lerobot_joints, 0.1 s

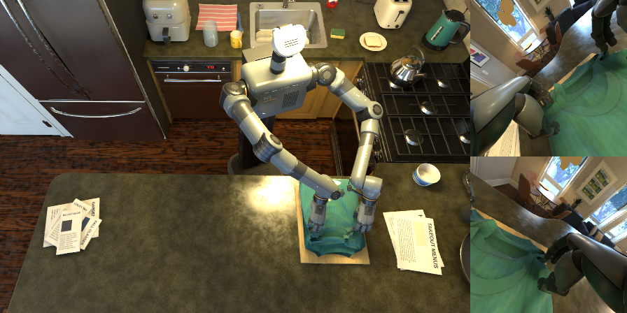R joints 98 13 -115 60 -107 64 -70, 639 14 118, 8 -6 -99, 85 -52 10, 41, tips 17 18 123, 26 76 124, 6 76 124, -13 40 67. L joints 45 50 -55 85 52 -42 22, 693 197 117, 5 -2 -100, -91 40 -6, 41, tips 17 -18 123, 26 -75 124, 6 -76 125, -15 -76 121. Torso joints 839. Base. Camera 841 -433 1459, -44 13 -89, 31 95 -1
{"right_j1.pos": 98.1, "right_j2.pos": 13.4, "right_j3.pos": -115.5, "right_j4.pos": 59.6, "right_j5.pos": -107.2, "right_j6.pos": 64.4, "right_j7.pos": -70.5, "right_grip.pos": 43, "right_thumb_x.pos": 17.0, "right_thumb_y.pos": 18.1, "right_thumb_z.pos": 123.3, "right_index_x.pos": 26.2, "right_index_y.pos": 75.8, "right_index_z.pos": 124.4, "right_middle_x.pos": 5.6, "right_middle_y.pos": 76.0, "right_middle_z.pos": 124.1, "right_ring_x.pos": -13.1, "right_ring_y.pos": 40.2, "right_ring_z.pos": 67.2, "left_j1.pos": 44.6, "left_j2.pos": 50.1, "left_j3.pos": -55.0, "left_j4.pos": 84.8, "left_j5.pos": 52.0, "left_j6.pos": -42.5, "left_j7.pos": 22.0, "left_grip.pos": 43, "left_thumb_x.pos": 16.7, "left_thumb_y.pos": -17.8, "left_thumb_z.pos": 123.4, "left_index_x.pos": 26.1, "left_index_y.pos": -75.3, "left_index_z.pos": 124.5, "left_middle_x.pos": 5.6, "left_middle_y.pos": -75.5, "left_middle_z.pos": 124.5, "left_ring_x.pos": -15.2, "left_ring_y.pos": -76.4, "left_ring_z.pos": 121.1, "t1.pos": 839.2, "forward.pos": 0.0, "left.pos": 0.0, "turn_left.pos": 0.0}

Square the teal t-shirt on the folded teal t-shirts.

{"right_j1.pos": 97.9, "right_j2.pos": 13.3, "right_j3.pos": -115.6, "right_j4.pos": 59.4, "right_j5.pos": -107.3, "right_j6.pos": 64.2, "right_j7.pos": -70.4, "right_grip.pos": 44, "right_thumb_x.pos": 17.2, "right_thumb_y.pos": 17.7, "right_thumb_z.pos": 123.3, "right_index_x.pos": 26.1, "right_index_y.pos": 76.2, "right_index_z.pos": 124.4, "right_middle_x.pos": 5.6, "right_middle_y.pos": 76.2, "right_middle_z.pos": 124.2, "right_ring_x.pos": -13.2, "right_ring_y.pos": 40.1, "right_ring_z.pos": 66.6, "left_j1.pos": 44.6, "left_j2.pos": 49.8, "left_j3.pos": -55.1, "left_j4.pos": 84.4, "left_j5.pos": 51.9, "left_j6.pos": -42.2, "left_j7.pos": 21.8, "left_grip.pos": 43, "left_thumb_x.pos": 16.9, "left_thumb_y.pos": -18.1, "left_thumb_z.pos": 123.4, "left_index_x.pos": 26.1, "left_index_y.pos": -75.8, "left_index_z.pos": 124.6, "left_middle_x.pos": 5.6, "left_middle_y.pos": -75.8, "left_middle_z.pos": 124.6, "left_ring_x.pos": -15.7, "left_ring_y.pos": -76.4, "left_ring_z.pos": 121.1, "t1.pos": 839.2, "forward.pos": 0.0, "left.pos": 0.0, "turn_left.pos": 0.0}
